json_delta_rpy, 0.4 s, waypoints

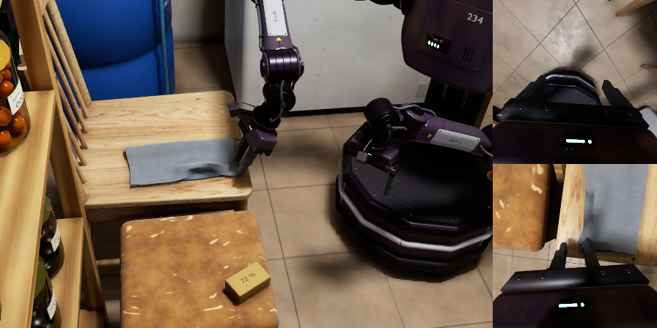R 570 -300 516, 35 -24 -91, -56 -83 0, 30. L 372 -46 462, 0 0 -100, 0 -100 0, 110. Camera 1468 343 1586, -59 -41 -70, -60 80 3

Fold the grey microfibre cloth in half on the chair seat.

{"right": {"position": {"x": -0.2, "y": 0.0, "z": -1.1}, "rotation": {"roll": 0.0, "pitch": 0.1, "yaw": 0.1}, "grip": 0.25}, "left": {"position": {"x": 0.1, "y": 0.0, "z": -0.1}, "rotation": {"roll": -0.1, "pitch": -0.1, "yaw": 0.0}}}
